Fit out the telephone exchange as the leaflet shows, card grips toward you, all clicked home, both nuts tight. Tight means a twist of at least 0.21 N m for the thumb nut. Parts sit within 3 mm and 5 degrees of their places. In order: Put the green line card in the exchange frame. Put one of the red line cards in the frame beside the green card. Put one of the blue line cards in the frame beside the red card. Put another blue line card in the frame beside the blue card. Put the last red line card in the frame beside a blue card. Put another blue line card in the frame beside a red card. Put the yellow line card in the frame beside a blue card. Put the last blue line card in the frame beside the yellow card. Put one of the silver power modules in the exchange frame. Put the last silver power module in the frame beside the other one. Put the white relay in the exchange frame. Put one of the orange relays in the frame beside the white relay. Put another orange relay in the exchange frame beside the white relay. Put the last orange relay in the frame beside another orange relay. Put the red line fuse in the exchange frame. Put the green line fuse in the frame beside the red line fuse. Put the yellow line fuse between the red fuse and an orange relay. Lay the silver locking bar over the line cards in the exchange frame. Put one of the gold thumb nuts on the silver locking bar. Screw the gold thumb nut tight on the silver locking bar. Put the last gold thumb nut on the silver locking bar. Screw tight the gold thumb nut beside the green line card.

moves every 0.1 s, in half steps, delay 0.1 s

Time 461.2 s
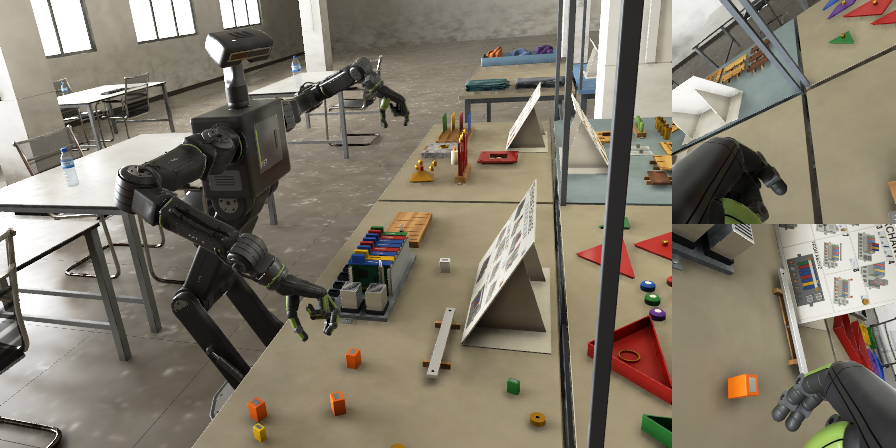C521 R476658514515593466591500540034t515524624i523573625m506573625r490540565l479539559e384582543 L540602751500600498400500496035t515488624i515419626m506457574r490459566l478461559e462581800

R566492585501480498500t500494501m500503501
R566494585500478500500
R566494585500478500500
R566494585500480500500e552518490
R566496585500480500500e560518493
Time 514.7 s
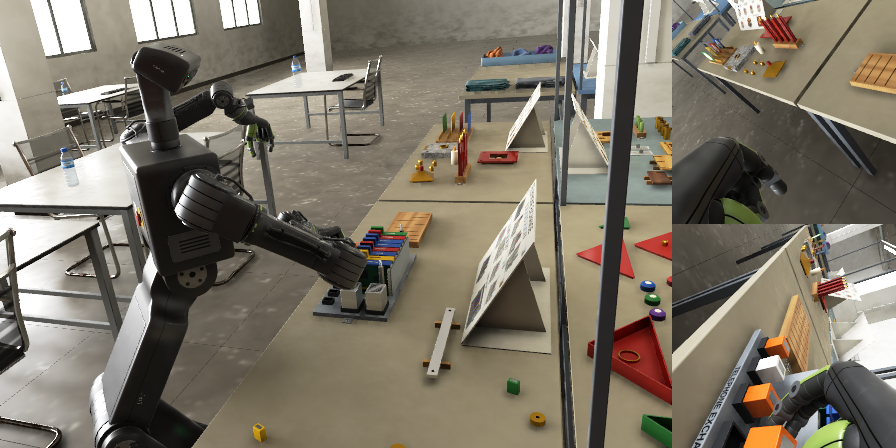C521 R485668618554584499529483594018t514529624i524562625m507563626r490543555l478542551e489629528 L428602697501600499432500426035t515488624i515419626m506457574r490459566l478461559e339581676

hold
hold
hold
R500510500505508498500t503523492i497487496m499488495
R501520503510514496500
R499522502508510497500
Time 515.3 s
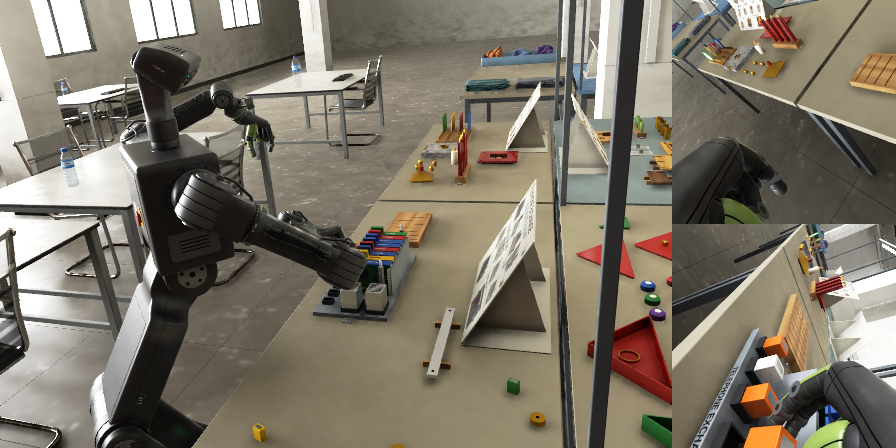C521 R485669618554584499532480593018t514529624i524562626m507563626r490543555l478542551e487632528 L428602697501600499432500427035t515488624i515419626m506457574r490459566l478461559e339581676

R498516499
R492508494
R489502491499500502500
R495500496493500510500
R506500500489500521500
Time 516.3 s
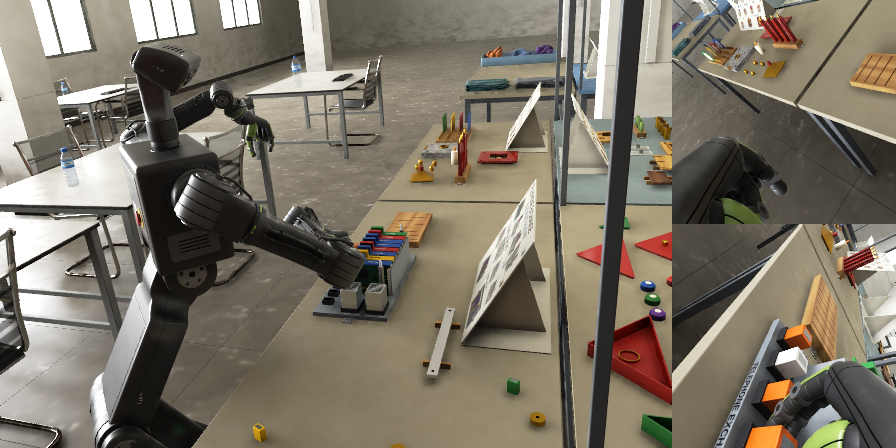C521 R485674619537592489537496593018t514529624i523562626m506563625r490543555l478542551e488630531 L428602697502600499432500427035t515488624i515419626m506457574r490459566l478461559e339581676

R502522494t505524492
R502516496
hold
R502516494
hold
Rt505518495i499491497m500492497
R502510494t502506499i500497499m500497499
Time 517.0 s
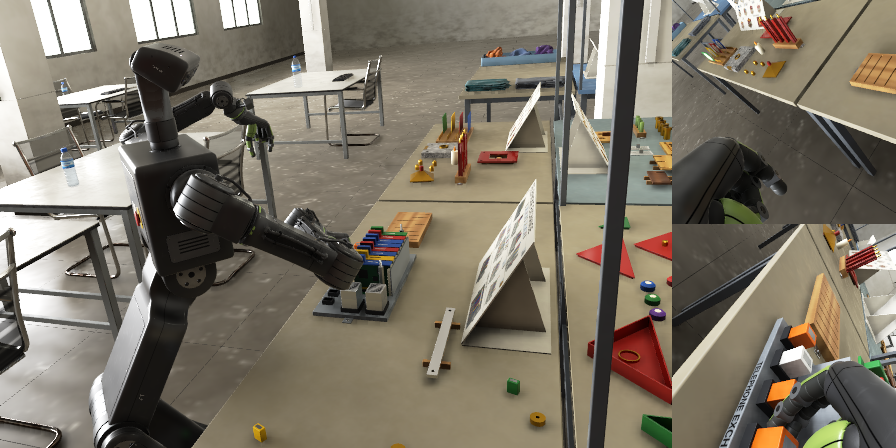C521 R486675620538592490537495593018t513529624i523561626m506563625r490543555l478542551e487630530 L427602697502600499432500427035t515488624i515419626m506457574r490459566l478461559e339581676

R502504494t500499500i500501500m500501500
R502500494t500497500i500503500m500503500
R502496496t500495500i499505500m500505500
R502484496t501493500i500510500m500509500r500498504l500499504
R502466496t501497500i500507500m500510500l500499503
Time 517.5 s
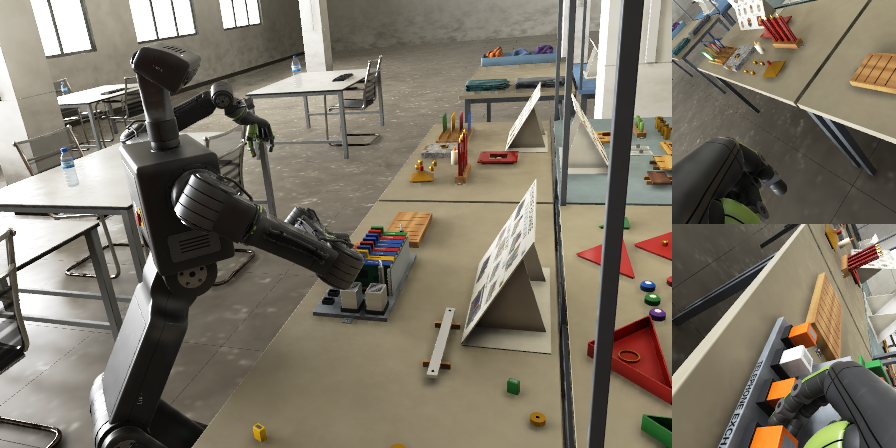C521 R486674619537592489537496593030t513523624i523568626m506567625r490543556l478541552e488630530 L428602697501600499432500426035t515488624i515419626m506457574r490459566l478461559e339581676

R499446497t501499500r500498507l501498506
R496430498t501501500m500501500r500500504l500499503e518470514
R499410497m500498500r500500502l500500503
R501402492500502500500r500500502l500500502
R506410470500512500500
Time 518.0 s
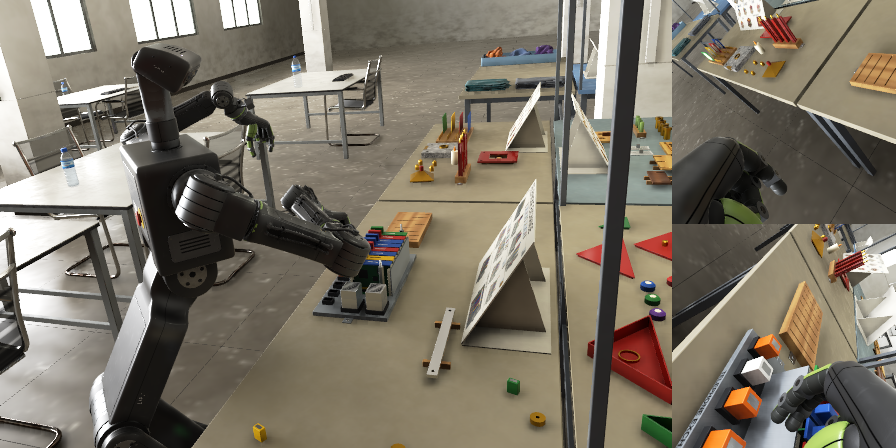C521 R486651618537592489539495592035t514522624i523572626m506572625r490541564l478540558e492622533 L428602697501600499432500427035t515488624i515419626m506457574r490459566l478461559e339581676

R513428443499524502500r500500502
R523456421499534502500i501500500r500500502l501500501
R526482407501540503500e512502457
R528498399501542503500r500499501e507508448
R526502398499542502500e504510445
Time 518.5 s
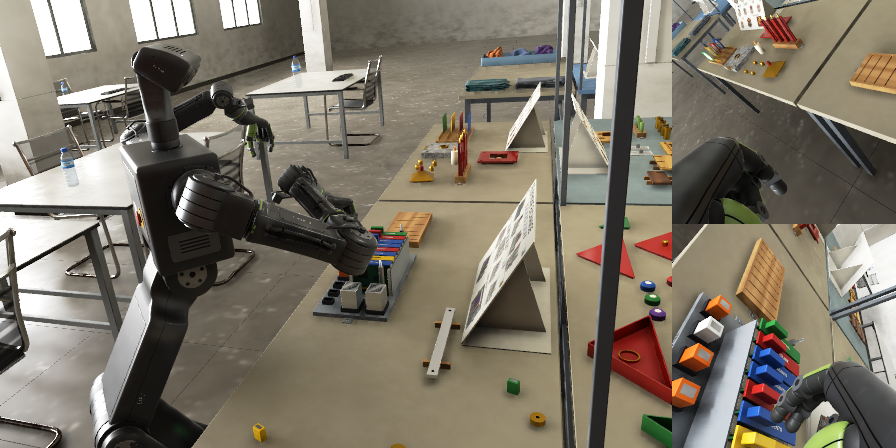C521 R492643595529593479567496574034t514522624i524572626m506572625r490540566l479539559e496621523 L428602697502600499432500427035t515488624i515419626m506457574r490459566l478461559e339581676

R528500399499542502500e520478441
R530500398499544502500e542428435
R531500396499544502500e544408432
R532500394501544503500e529416427
R529500395501544503500e516430426
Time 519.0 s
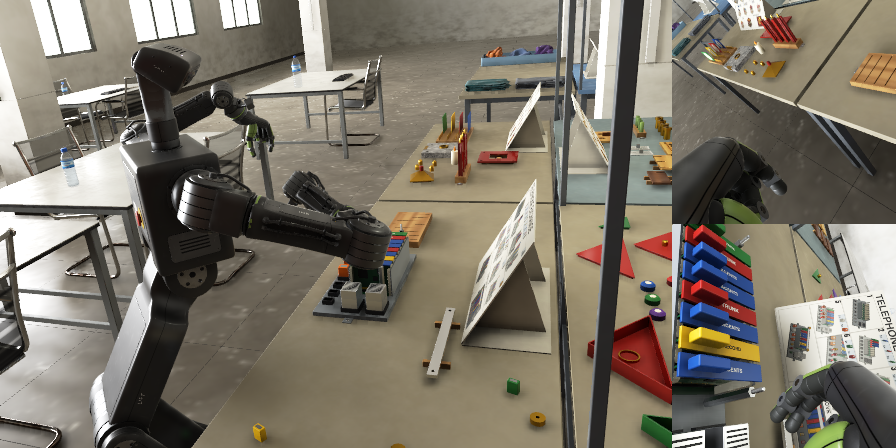C521 R500643567517594470591497542034t514522624i524572626m506572625r490540566l479539559e504605505 L428602697502600499432500426035t515488624i515419626m506457574r490459566l478461559e339581676

R528500397501544503500e505444426
R528500397501544503500e495458424
R528500397502544501500e488464421
R528500397500542500500e483460423
R528502397499542502500e478452423
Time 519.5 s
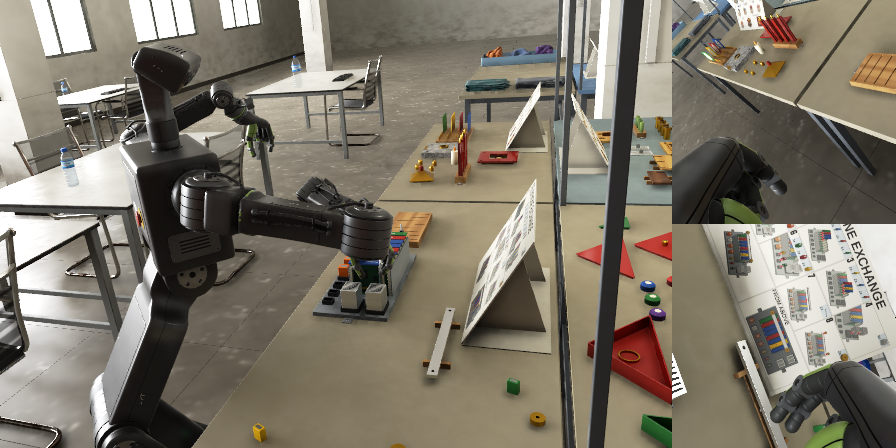C521 R507644542505594467600497507034t514522624i524572626m506572625r490540566l479539559e502593483 L428602697501600499432500426035t515488624i515419626m506457574r490459566l478461559e339581676

R528500397502542501500e471450420
R528498397502542501500e463466419
R526498398502542501500e456486425
R526498398502542501500e452492430
R528500397503542499500
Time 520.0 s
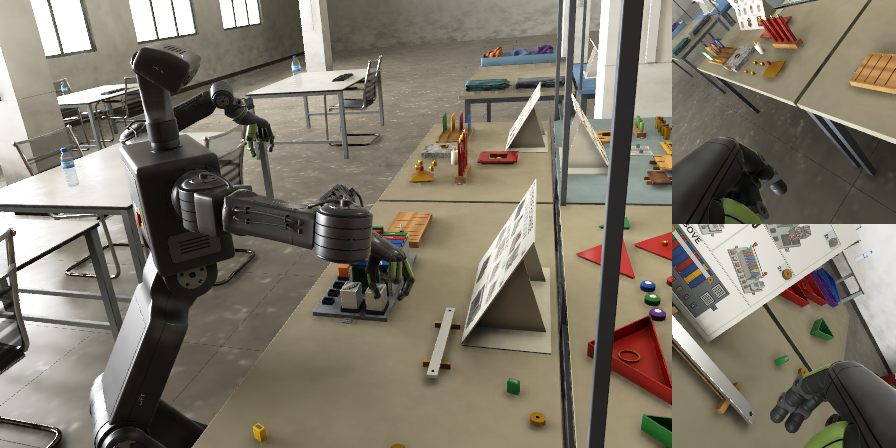C521 R514644514491595470594499467034t514522624i524572626m506572625r490540566l479539559e491585462 L428602697502600499432500427035t515488624i515419626m506457574r490459566l478461559e339581676

R529504395501542498500
R529508395500542500500
R528510397503540499500
R526512398501540498500
R524514397501540498500
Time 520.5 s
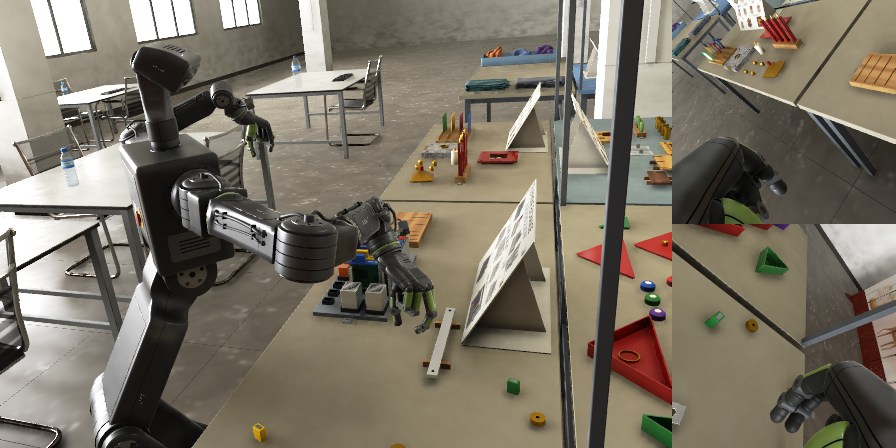C521 R523647484480596479571499430034t514522624i524572626m506572625r490540566l479539559e478584448 L428602697501600499432500426035t515488624i515419626m506457574r490459566l478461559e339581676

R526518398501540498500
R525522400501540498500
R524528402501540498500
R526532402501540498500
R525532404501540498500
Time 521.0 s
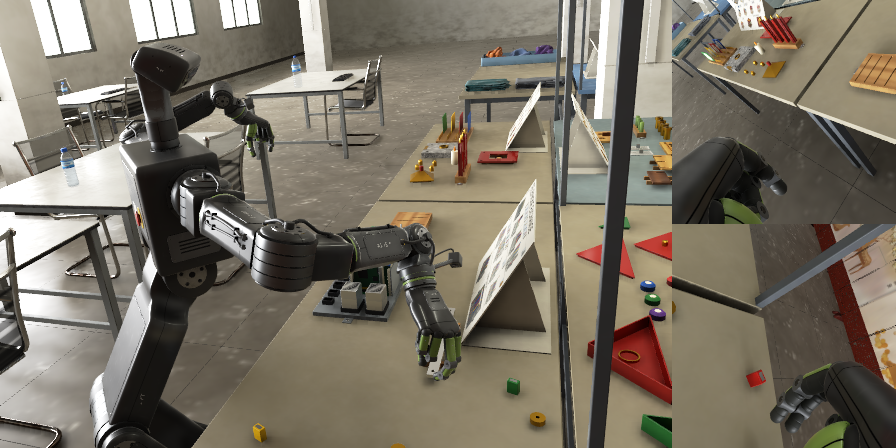C521 R529654459475596488543500410034t514522624i524572626m506572625r490540566l479539559e472584444 L428602697502600499432500426035t515488624i515419626m506457574r490459566l478461559e338581676

R523534405499538497500
R523536410500536496500
R522534416502534496500
R516528431501528498500
R512520451498520499500
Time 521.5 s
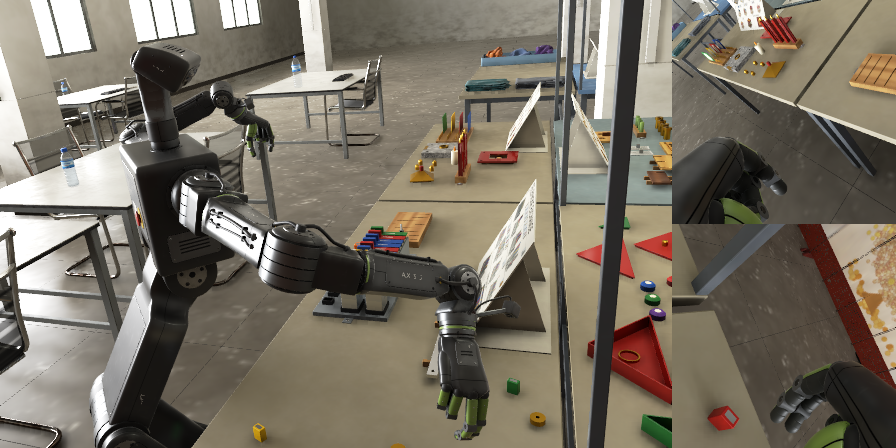C521 R536664435474596498509501400034t514522624i524572626m506572625r490540566l479539559e476587446 L428602697501600499432500426035t515488624i515419626m506457574r490459566l478461559e338581676

R505510474498510499500
hold
hold
hold
hold
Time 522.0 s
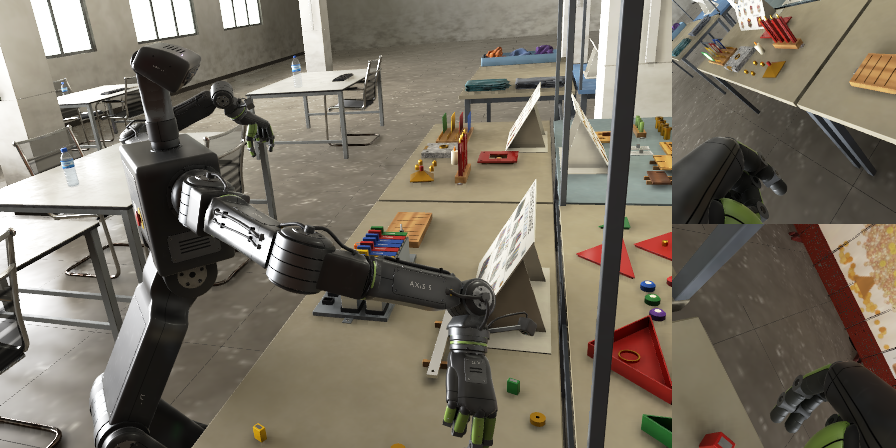C521 R536665433474597498507500400034t514522624i524572626m506572625r490540566l479539559e477587448 L428602697501600499432500426035t515488624i515419626m506457574r490459566l478461559e339581676

hold
R499498502
R498498504
hold
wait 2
R507514503t501501500i500498499
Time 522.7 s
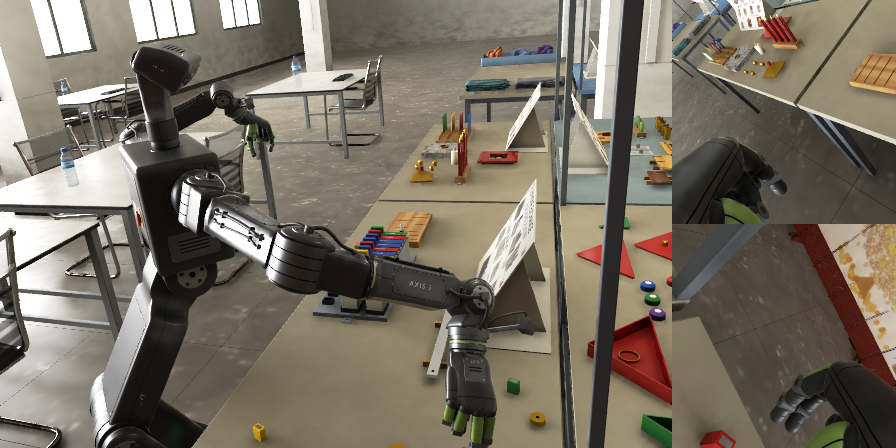C521 R536665433474597498507500400034t514522624i524572626m506572625r490540566l479539559e477587448 L428602697501600499432500426035t515488624i515419626m506457574r490459566l478461559e339581676

R517532507t501507499i499495499m500497500r500500499l500500499
R518546508t501502500i500498500m500499500r500501500l500499500e533516529
R517550505498498499500t501508498i499496499m500496499r500500499l500500499
R511544505t500501500i500500501m500499500r500500501l500500501
R499536502t500507499i500497500m500496500r500500498l500500499
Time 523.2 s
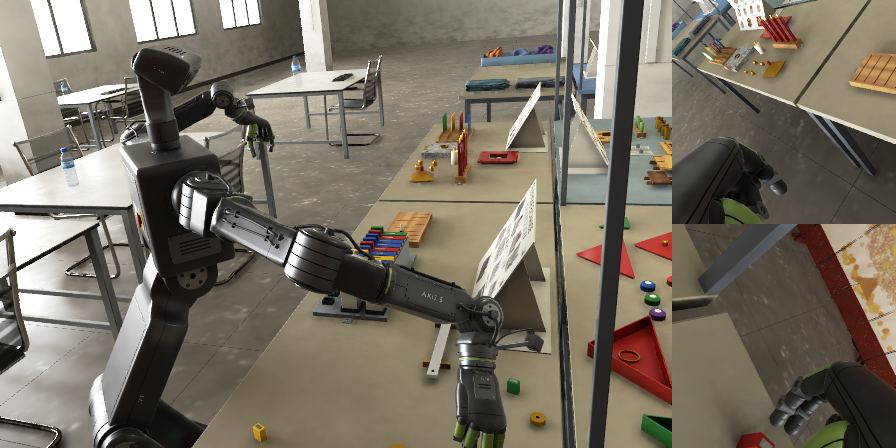C521 R541677435474597498508500400024t516529623i523567625m506568624r490540565l479539559e484592455 L428602697501600499432500426035t515488624i515419626m506457574r490459566l478461559e339581676

R496518498t499498501i500501501m500500501r500500501l500500501
R498504499t500506499i500496499m500496499r500500499l500500499
Rt499495501i500501500m500501500r500500501l500500501
hold
Rt500501501i500497500m500497501
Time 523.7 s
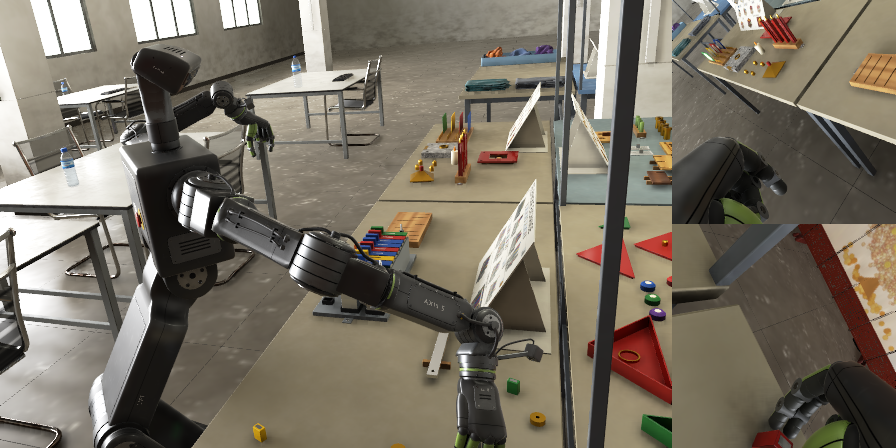C521 R541680435474597498508500400024t515528624i523566625m506567625r490540566l478539559e485594456 L428602697501600499432500426035t515488624i515419626m506457574r490459566l478461559e339581676

Rt500503500i500496500
Rt500504500i500496500m500496500
Rt500504500i500496500m500495500
Ri500496500m500495500
Rt500503500i500496500m500495500
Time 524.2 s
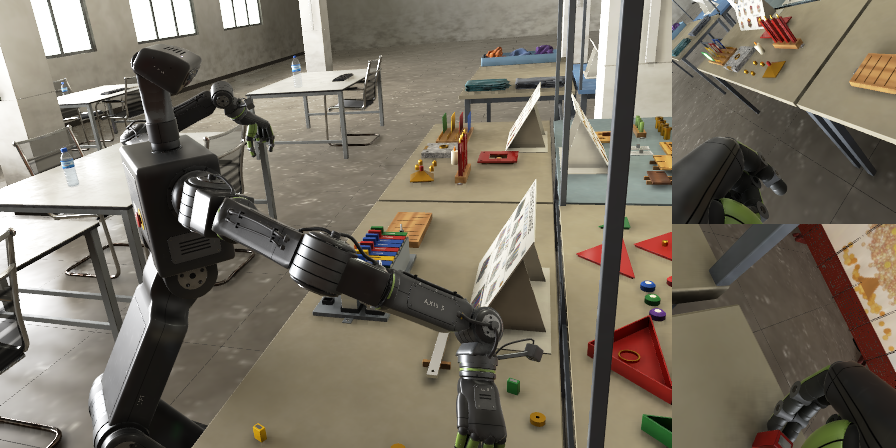C521 R541680435474597498508500400013t515533624i524560625m506560625r490540566l478539560e485593456 L428602697501600499432500426035t515488624i515419626m506457574r490459566l478461559e339581676

Rt500499500i500495500m500499500
R497496501t501506498i500498499m500497498l501500499
R497492503t501514496i499496498m499495497r500500497l501500497
R494470508500496500500t502520493i498494497m499492496
R491450522500490500500t502518494i498493497r500500497l501500497
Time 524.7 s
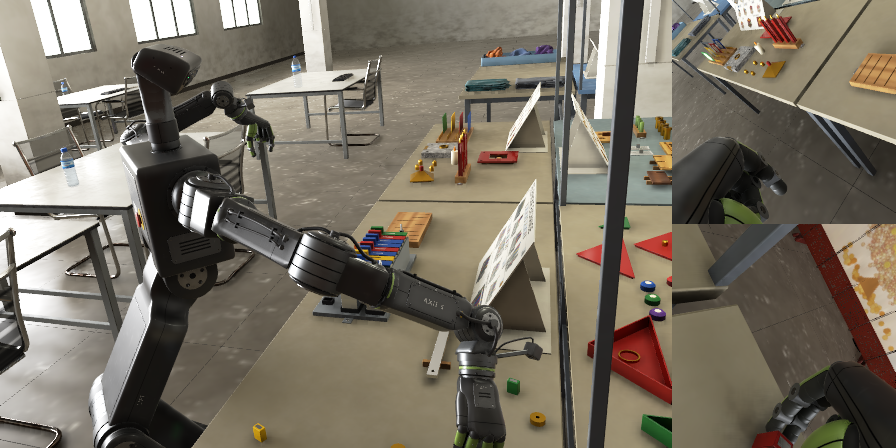C521 R540677436474597497509500400009t515535624i523559625m506559625r490540564l479539557e484592454 L428602697501600499432500426035t515488624i515419626m506457574r490459566l478461559e339581676

R476456551497476501500i499491497r500500497l501500498
R462474579497464503500r500500497l500500498
R458486595497458503500t501516494r500500497l500500498
R459488598497456501500
R458488599496456500500r500501497l500501498
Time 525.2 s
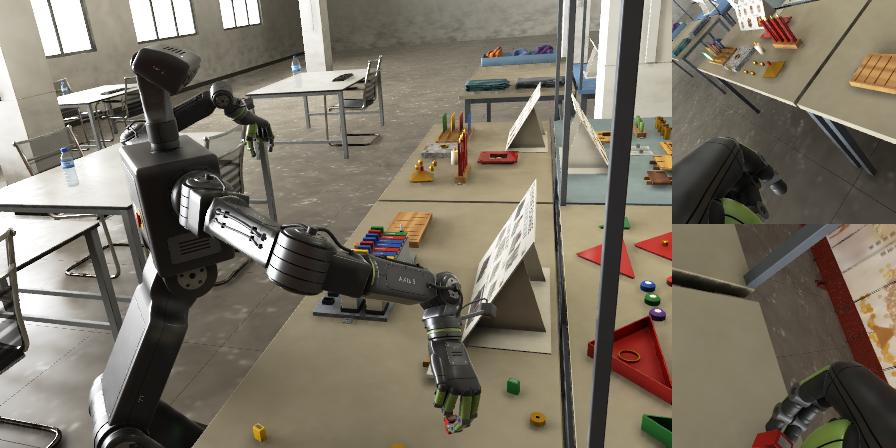C521 R531670456476596486541497409009t515535624i524559625m506559625r491540559l479539554e477588447 L428602697501600499432500426035t515488624i515419626m506457574r490459566l478461559e339581676

R456488599496456500500
R455488596497456501500e508496506
R455488596497456503500r499501499l500501499
R457486597496458500500
R456490599496458500500
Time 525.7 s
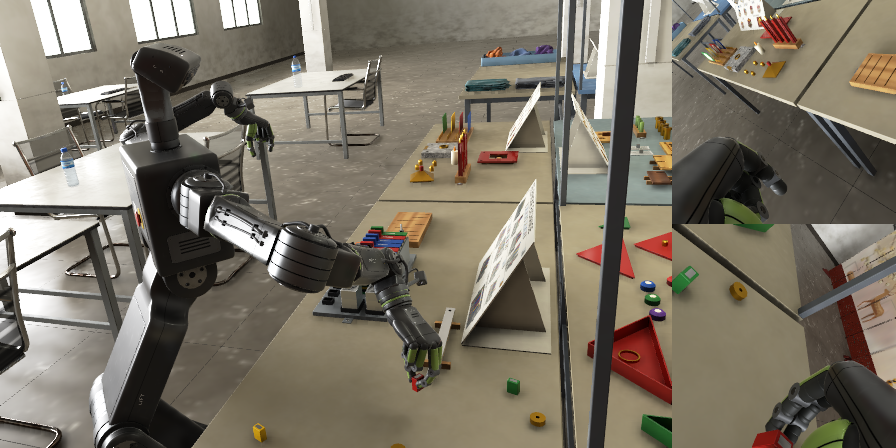C521 R519666485486595472577492436009t515535624i524559625m506559625r490541557l478541552e480588450 L428602697501600499432500426035t515488624i515419626m506457574r490459566l478461559e339581676

R455490596496456500500r500501499l500501499
R456490594496456498500
R456490594498458499500
R456490594498458499500e546516556
R458488593496456498500e548514566
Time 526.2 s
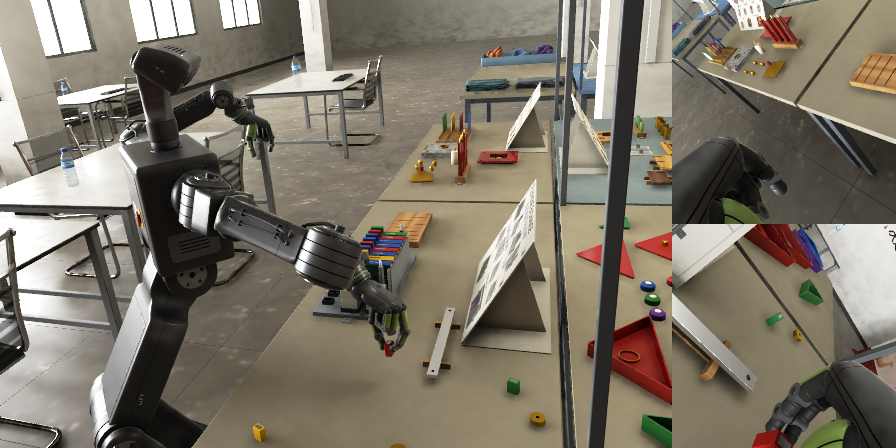C521 R508664508499594466595490469009t515535624i524559625m506559625r490542556l478542551e490593461 L428602697501600499432500426035t515488624i515419626m506457574r490459566l478461559e339581676

R458488593497456497500
R456488594497456497500
R455488592497456497500
R455488592497458497500e540510600
R455490592499458497500e542484616
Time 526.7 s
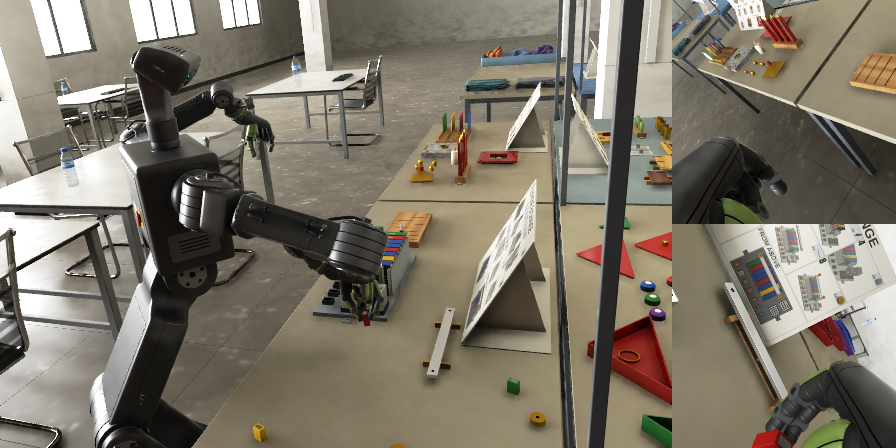C521 R497661534517593466598486511009t515535624i524559625m506559625r490542556l478542551e502599485 L428602697501600499432500426035t515488624i515419626m506457574r490459566l478461559e339581676

R457488592499456497500e533474622
R457488592497456497500e520484617
R455488592500456496500e508494605
R456488590500456496500e499498595
R456486588500456496500e493494588
